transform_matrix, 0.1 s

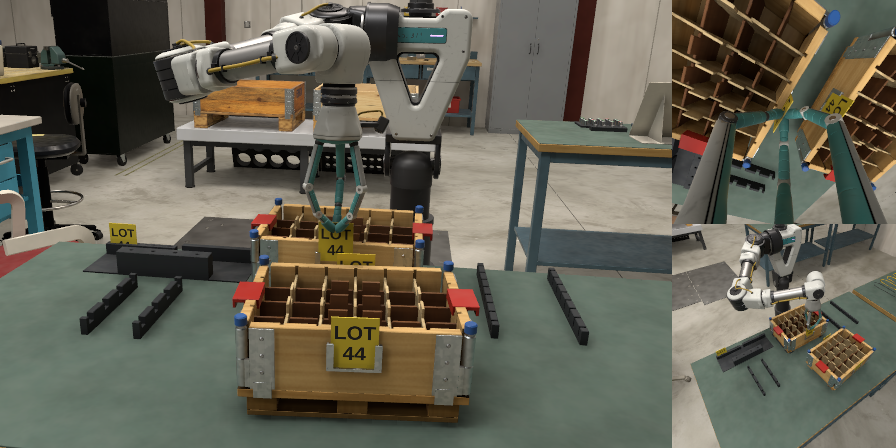R 495 -127 168, 6 1 -100, 100 0 6, 0, tips 0 -7 199, 4 3 199, -5 3 199. Base. Camera 1520 -5 507, -94 -11 -31, -13 99 2
matrix: 0.001 0.998 0.065 0.495 1.000 -0.002 0.007 -0.127 0.007 0.065 -0.998 0.168; gripper: 0.000; thumb: 0.000 -0.007 0.199; index: 0.004 0.003 0.199; middle: -0.005 0.003 0.199
base: 0.000 0.000 0.000

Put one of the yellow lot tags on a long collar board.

matrix: 0.009 0.998 0.066 0.495 1.000 -0.008 -0.004 -0.126 -0.004 0.066 -0.998 0.165; thumb: 0.000 0.000 0.196; index: -0.004 -0.003 0.195; middle: 0.004 -0.002 0.195
